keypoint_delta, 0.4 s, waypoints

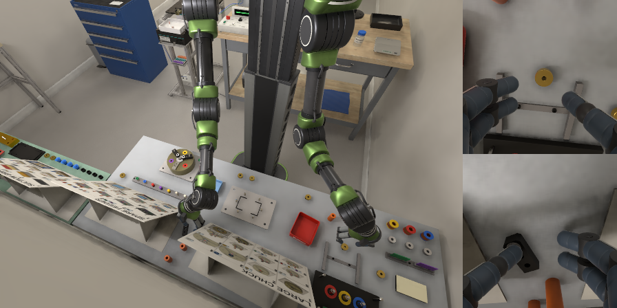R -213 931 292, -10 97 -24, 93 0 -38, 34, tips 0 -26 146, 12 25 146, -12 25 146. L 406 877 210, 0 100 0, 94 0 -35, 42, tips 0 30 146, 12 -29 147, -12 -29 147. Base. Camera 1808, -4 81 58, 100 4 0

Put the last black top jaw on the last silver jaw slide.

R502501504496501502505501498t500499501i500500500m500500500 L500500500504500499496500502t500500500i500500500m500500500 B500500500
